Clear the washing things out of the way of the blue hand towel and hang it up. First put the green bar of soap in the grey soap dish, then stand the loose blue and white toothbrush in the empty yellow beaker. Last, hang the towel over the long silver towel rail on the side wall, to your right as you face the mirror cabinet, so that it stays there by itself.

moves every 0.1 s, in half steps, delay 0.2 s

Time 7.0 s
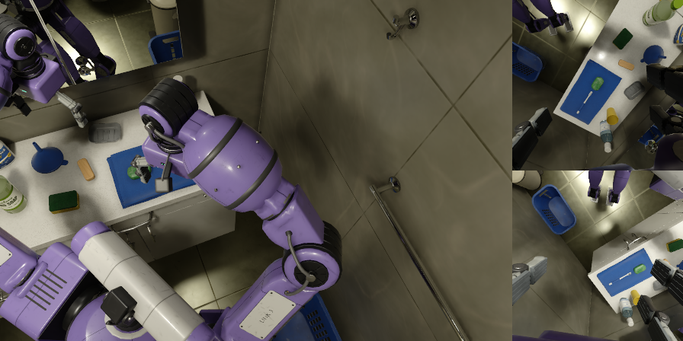C562 R479683340500600500408500538128e539663297 L397705394500600500408500538128e357675327

hold
L498502501
L491508505
L478518511
L463530519500500497500
L452546527
L443562532500502497500
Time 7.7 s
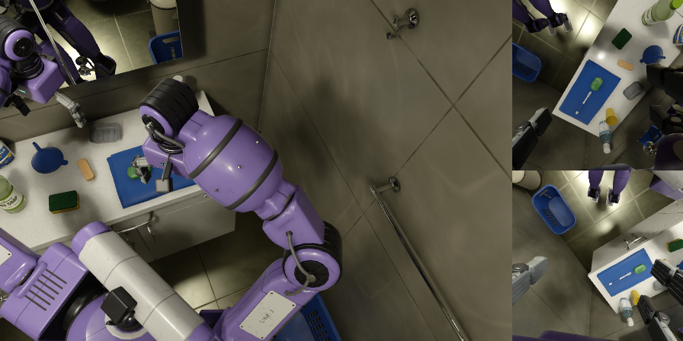C562 R480683340500600500408500538128e539663297 L394708396500600500408500538128e353678328

L440578537
L442594540499504498500
L450608544496510498500
L462624544496514498500
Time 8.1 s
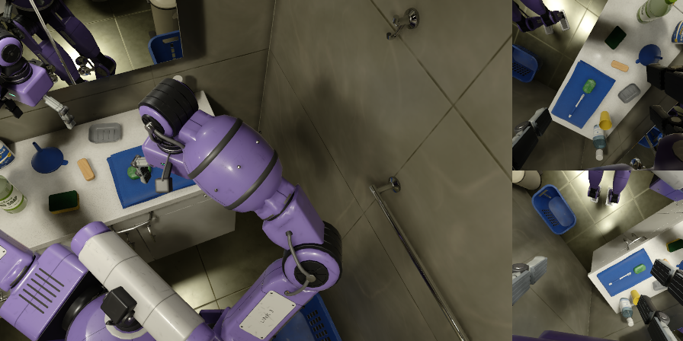C562 R479683340500600500408500538128e539663297 L381723403503600500408503540128e342691333

L477636544497516500500e466592540
L496642541498520501500e479600548
L517644538498524501500e487606552
L537646536498528501500e499604554
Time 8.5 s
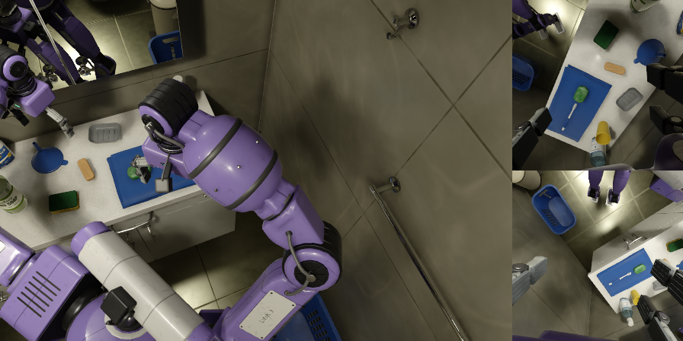C562 R479683340500600500408500538128e539662297 L374751412504600496413505550128e335712342

L559636533501532502500e514594555
L575628525501534502500e522590555
L587614520503536500500e532582552
Re502492496 L591598516506536500500e537574548
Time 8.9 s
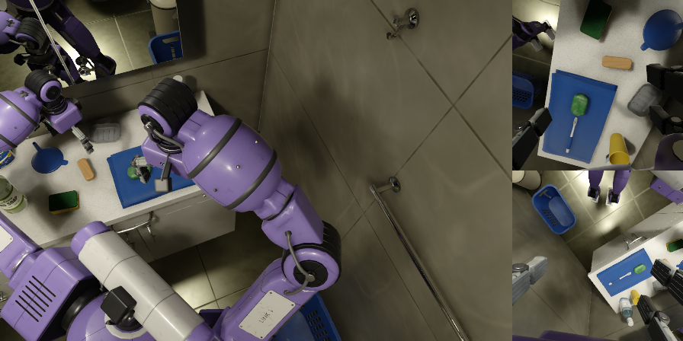C562 R479683340500600500408500538128e539664298 L383783420502600494427506568128e338734355

L592586507506534500500e540566542
L588576500506530500500e537558536
L579548505507526499500
L565542498504522499500
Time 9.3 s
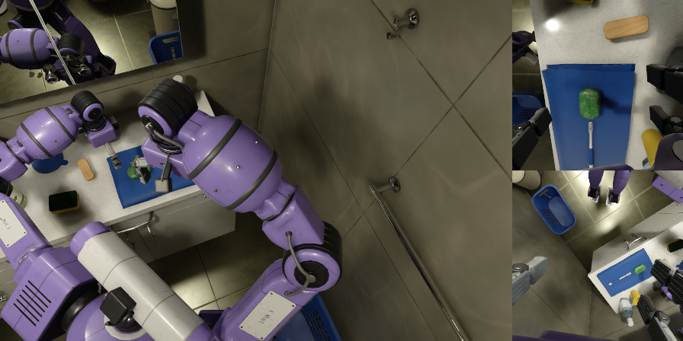C562 R479683340500600500408500538128e539663297 L403804422500600496447504585128e347749365

L550528499504516499500
L530518498504510499500
hold
L502500499
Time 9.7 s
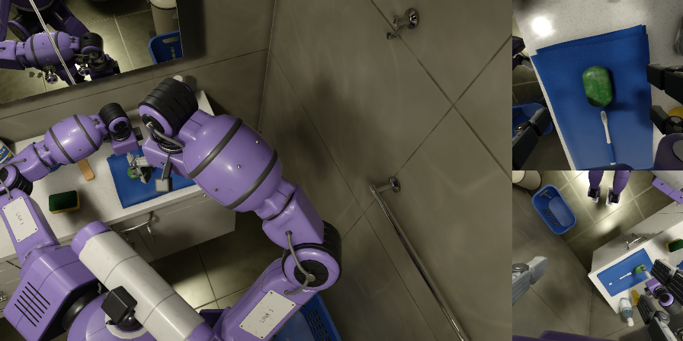C562 R479683340500600500408500538128e539663297 L416811423500600499461500592128e352755369

L500500500
hold
L500500500500500500460
L500516500500500500460
L500538503500500500460
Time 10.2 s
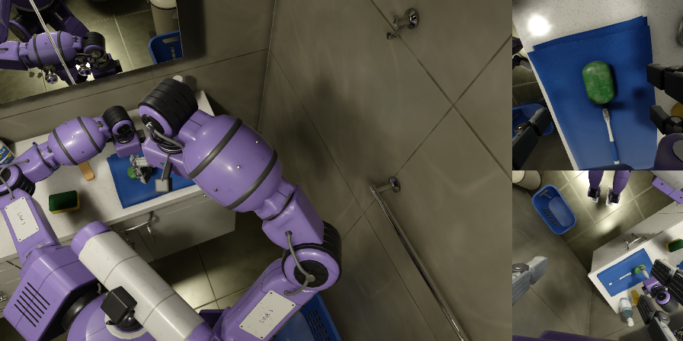C562 R479683340500600500408500538128e539663297 L417812422500600500461500592128e352756369

L500558503
L501568504
L501562504500500500460
L500546503
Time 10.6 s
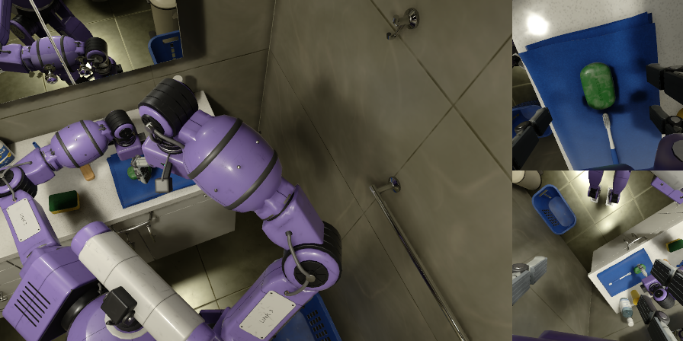C562 R479683340500600500408500538128e539663297 L417821423500600500461500592118e353761369

L500524500
L499510498500500500500
hold
L500500500500500500462
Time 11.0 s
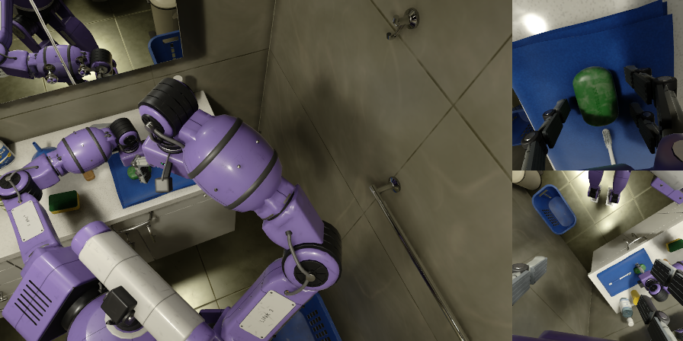C562 R479683340500600500408500538128e539663297 L417830423500600500461500592084e354764368

hold
hold
hold
hold
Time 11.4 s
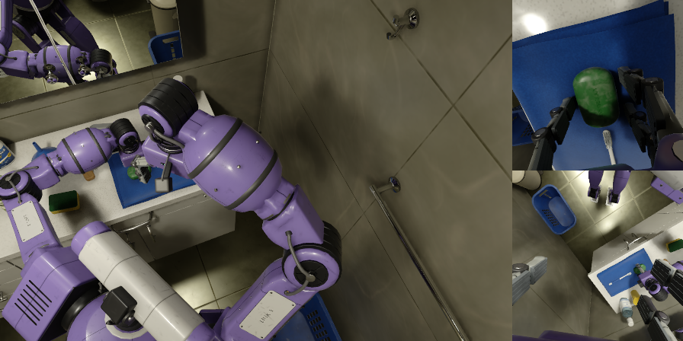C562 R479683340500600500408500538128e539663297 L417830423500600500461500592054e354764368

hold
L500478500
L497460505501502502500
L477458528507506502500
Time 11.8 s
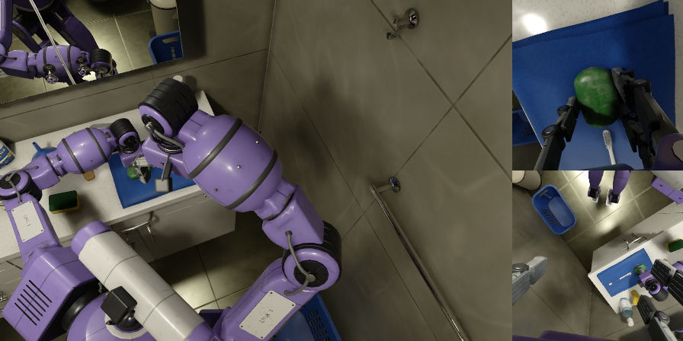C562 R479683340500600500408500538128e539663297 L417830423500600499461500592052e354763368

L454472551510510502500e486470496
L436486567513512502500
L432500574514514504500
L429506576517514504500
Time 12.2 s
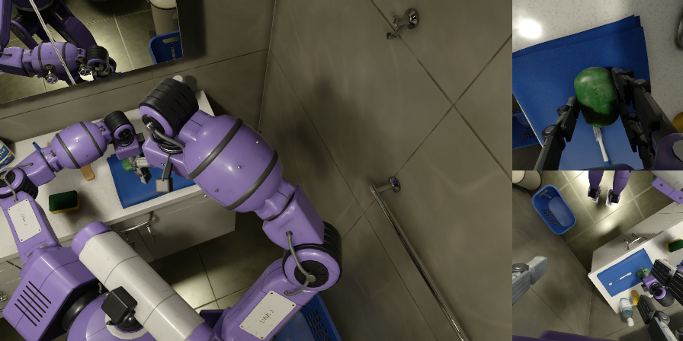C562 R479683340500600500408500538128e539663297 L410822431499600505467495594052e352758368

L429506576517514504500
L429506576517514504500
L430506575518514505500
L433504572518514505500
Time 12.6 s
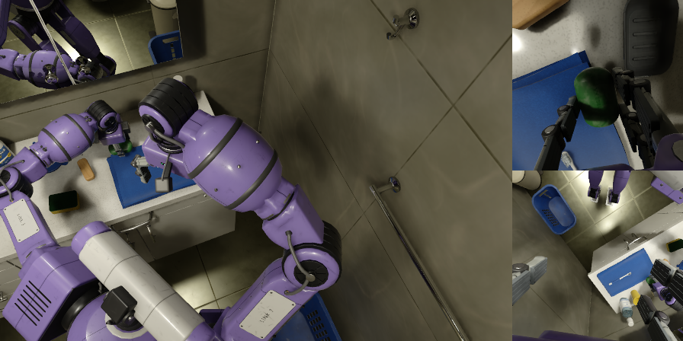C562 R479683340500600500408500538128e539663297 L395823448498599516477484596052e351757367

L439504567514514504500
L454510551505510503500
L471516531496504501500
L488516516490502501500
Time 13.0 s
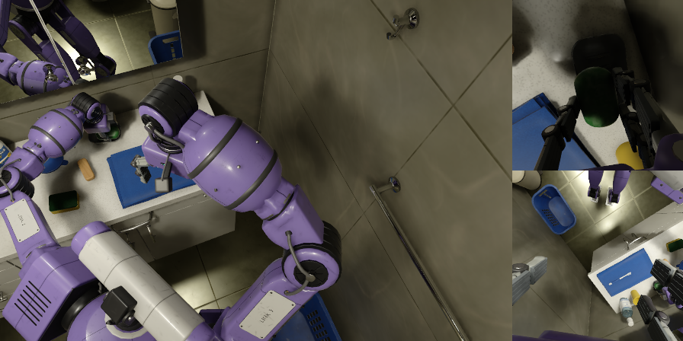C562 R479683340500600500408500538128e539663297 L381824463498597525488474596052e353759369

L497512505490502501500
L503506500494500500500
hold
L502500499
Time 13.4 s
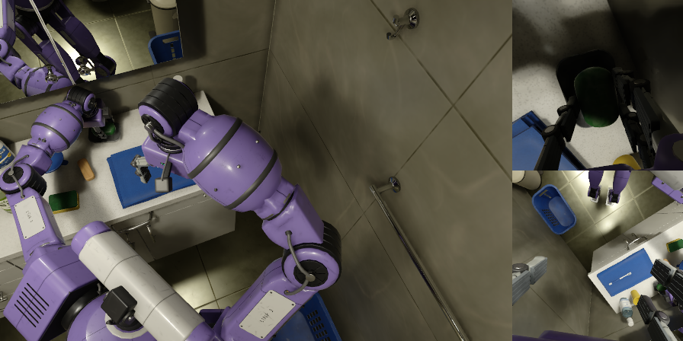C562 R479683340500600500408500538128e539663297 L378827466498598519490481598052e358761373

hold
hold
hold
L500504500496502501500
L497510500492502499500
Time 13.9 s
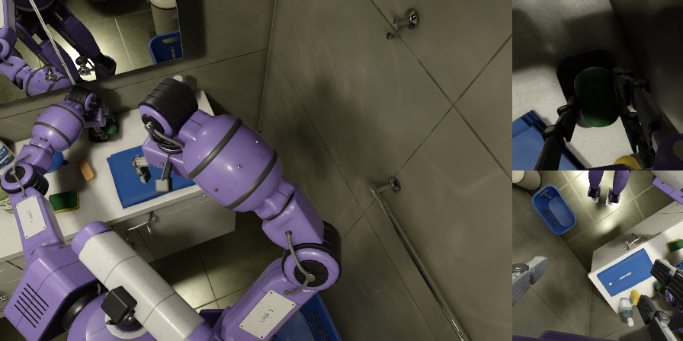C562 R479683340500600500408500538128e539663297 L378828466498598519489481598052e359761373

L497514500489502499500
L497514500487502501500
L499512498489502499500
L499508498492502499510
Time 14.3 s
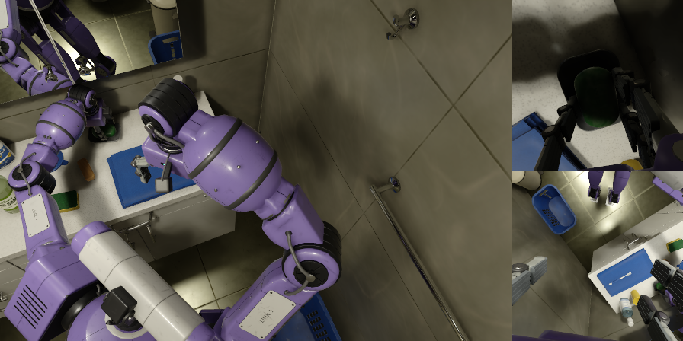C562 R479683340500600500408500538128e539663297 L378830466499599511491489599052e365762376

L499504498496502501508
hold
hold
hold
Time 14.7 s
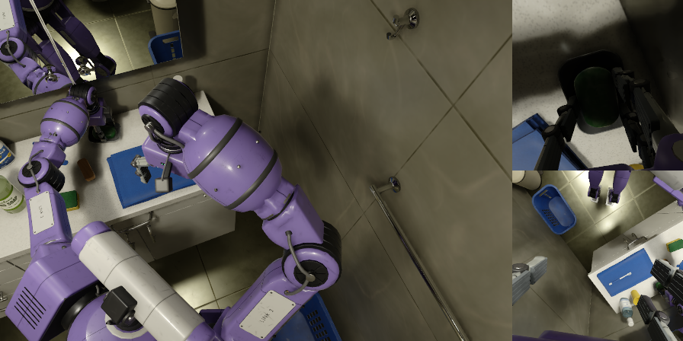C562 R479683340500600500408500538128e539663297 L377832465499600506492493599054e368762378

hold
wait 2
L499490498508500501500
L500480497517500501503
L501468489523500501500
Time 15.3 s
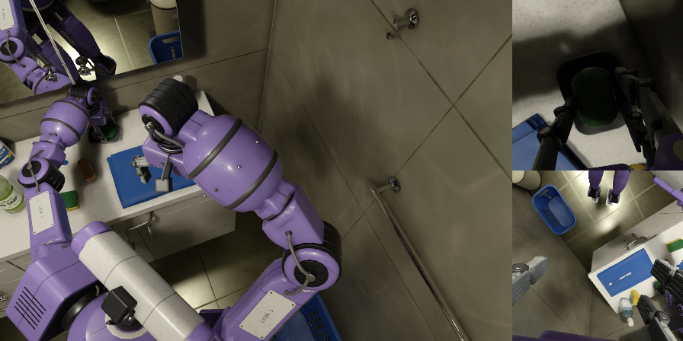C562 R479683340500600500408500538128e539663297 L377831465499600507492493599061e366762377

L507464475523500501500e425472454
L522472449514500498500e428464452
L533482423
L538488410
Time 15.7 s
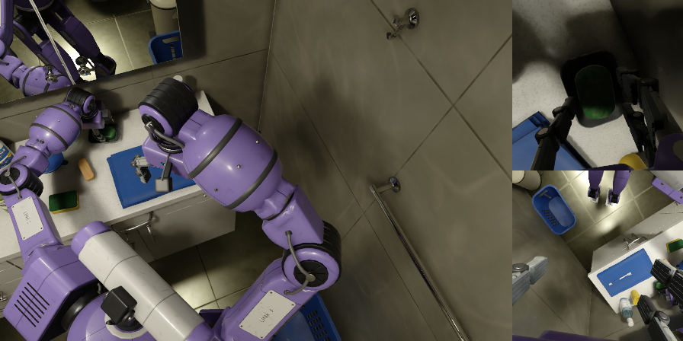C562 R479683340500600500408500538128e539663297 L379824461497597524492476597063e350756367

L547486411497498500481
L560486420494494500500
L576486435492492497500
L590486460489488496500
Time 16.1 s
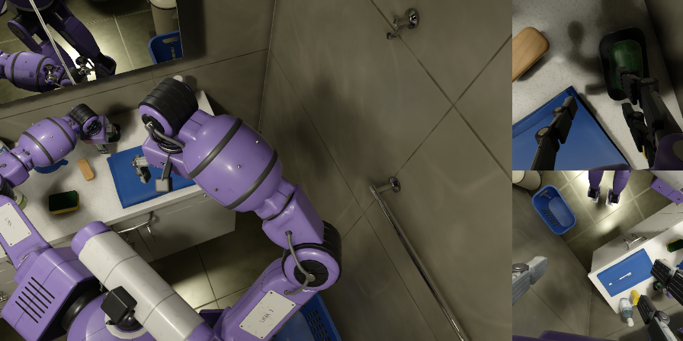C562 R479683340500600500408500538128e539663297 L388822442497597524491476597063e341750360

L599486479486486496500
L605486492485484495500
L605488498485482495500
L603488499486482496500
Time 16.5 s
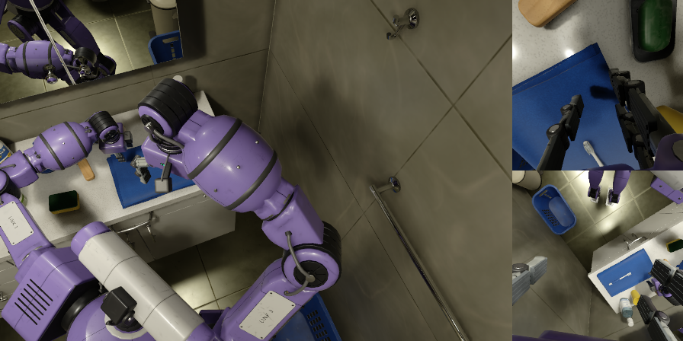C562 R479683340500600500408500538128e539663297 L408818434497599517481483597044e351756368

L603488499487482498500
L598488499489484496500
L589488499489486496500
L565492498492490497500
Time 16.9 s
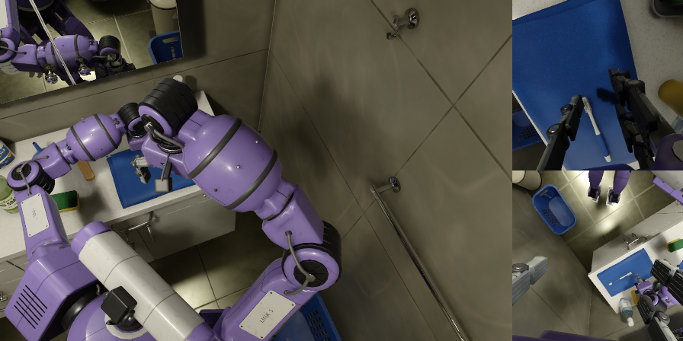C562 R479683340500600500408500538128e539663297 L431816434499600506467494594044e369763378

L543494500496494498500
L518498500499496498500
hold
hold
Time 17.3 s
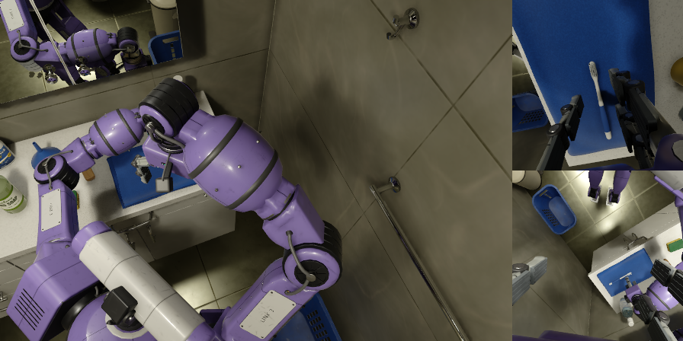C562 R479683340500600500408500538128e539663297 L444814434500600500461500592044e379764382

hold
L500500500
hold
L498500501
hold
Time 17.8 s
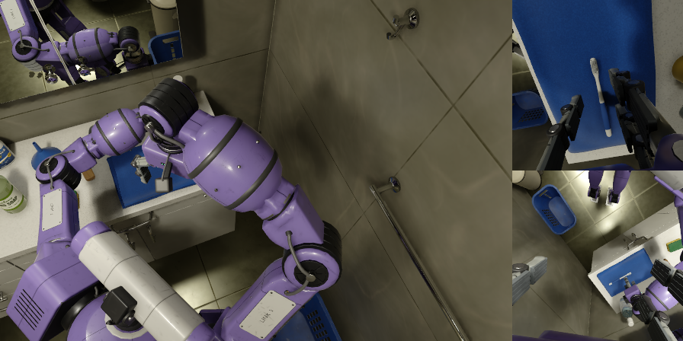C562 R479683340500600500408500538128e539663297 L444814434500600500461500592044e378764382

hold
hold
L500520500500500500485e499500498
L502542499500502500500
L502556499
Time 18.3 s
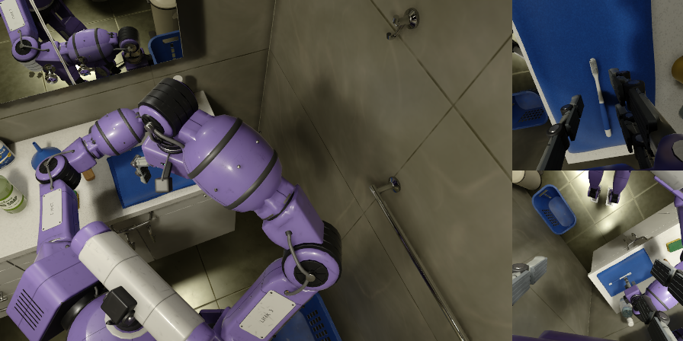C562 R479683340500600500408500538128e539663297 L444814434500600500461500592044e378764382

L501560502498502501500
L501554502
L503540500500502500500
L502528499
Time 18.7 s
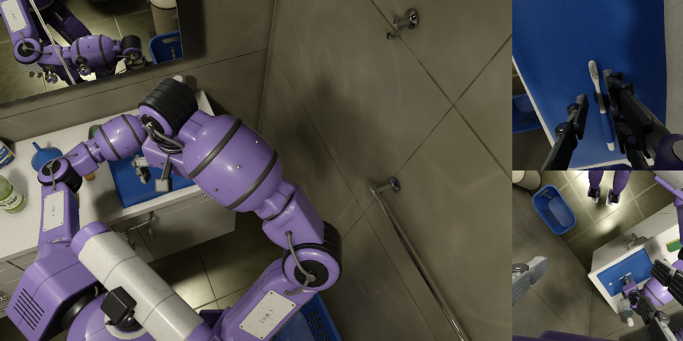C562 R479683340500600500408500538128e539663297 L444827434500600499462501592029e380769381

L500520500
L498512501
hold
hold
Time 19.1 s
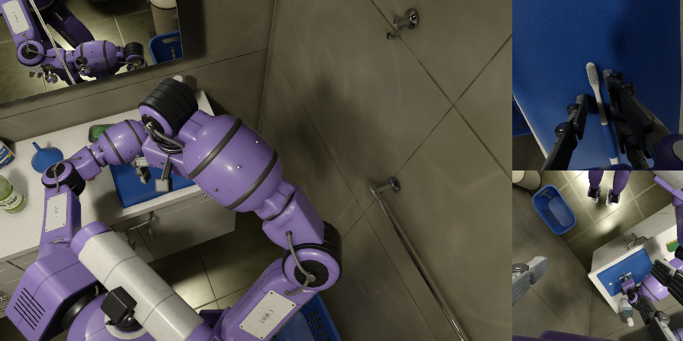C562 R479683340500600500408500538128e539663297 L444832434500600499463500593029e380771380

L500500500
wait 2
L500504500
L500506500
L500506500
hold
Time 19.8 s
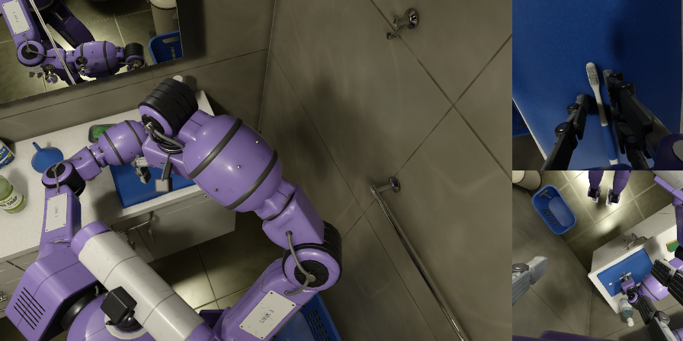C562 R479683340500600500408500538128e539663297 L444833434500600500463500593029e380771380

hold
L500500500
L500498500500500500490
L500500500500500500490
L500500500500500500490
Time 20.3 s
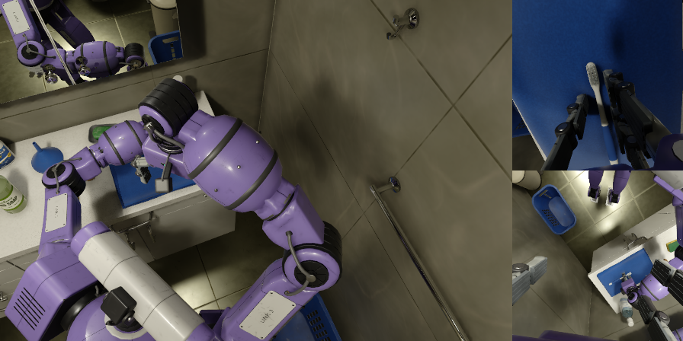C562 R479683340500600500408500538128e539663297 L444833434500600500463500593029e380771380

hold
hold
L500502500500500500490
L500502500500500500490
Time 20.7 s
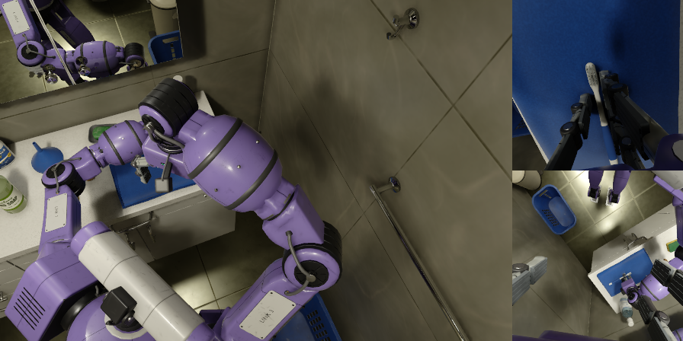C562 R479683340500600500408500538128e539663297 L444832434500600500463500593019e380771380

L500502500500500500490
hold
L500500500500500500493
L500500500500500500495
